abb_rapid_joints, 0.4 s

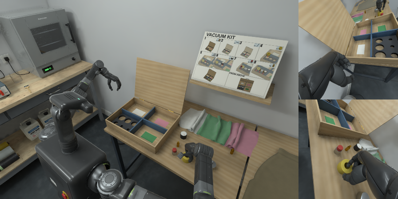R joints 98 83 -92 104 107 -54 -30, 471 -373 48, 0 0 -100, 71 70 0, 13, tips 15 27 125, 15 66 126, 6 44 74, -10 40 66, -21 39 60. L joints 103 34 -56 24 95 -99 -57, 636 365 177, -15 -9 -98, -57 82 1, 31, tips 15 -23 124, 21 -70 125, 4 -70 125, -12 -70 121, -27 -72 109. Torso joints 185. Base. Camera -85 -551 903, 63 49 -60, 58 -81 -6
T_ROB_R: MoveAbsJ [98.5,82.9,-91.6,103.7,106.9,-54.3,-29.8], vmax, fine, tool0;
T_ROB_R: g_MoveTo 12.9;
T_ROB_R: Set_thumb [14.8,27.0,124.8];
T_ROB_R: Set_index [15.0,65.9,125.7];
T_ROB_R: Set_middle [6.1,43.8,74.4];
T_ROB_R: Set_ring [-9.8,40.2,65.9];
T_ROB_R: Set_little [-21.3,39.2,59.6];
T_ROB_L: MoveAbsJ [103.5,33.8,-56.0,23.8,95.2,-98.9,-56.6], vmax, fine, tool0;
T_ROB_L: g_MoveTo 31.4;
T_ROB_L: Set_thumb [15.2,-23.4,124.0];
T_ROB_L: Set_index [21.0,-70.0,125.3];
T_ROB_L: Set_middle [3.9,-69.7,125.5];
T_ROB_L: Set_ring [-12.4,-70.4,121.2];
T_ROB_L: Set_little [-27.1,-72.1,109.5];
Set_torso [185.4];
Set_base [0.0,0.0,0.0];

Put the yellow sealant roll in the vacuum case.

T_ROB_R: MoveAbsJ [97.1,82.8,-92.1,103.4,107.2,-52.9,-31.3], vmax, fine, tool0;
T_ROB_R: g_MoveTo 12.4;
T_ROB_R: Set_index [14.9,66.3,125.7];
T_ROB_R: Set_middle [5.9,44.2,74.0];
T_ROB_R: Set_ring [-9.9,39.6,65.9];
T_ROB_R: Set_little [-21.4,38.8,59.2];
T_ROB_L: g_MoveTo 31.6;
T_ROB_L: Set_thumb [15.2,-22.8,124.2];
T_ROB_L: Set_index [21.0,-70.1,125.5];
T_ROB_L: Set_ring [-12.3,-70.8,121.7];
T_ROB_L: Set_little [-27.2,-72.2,109.5];
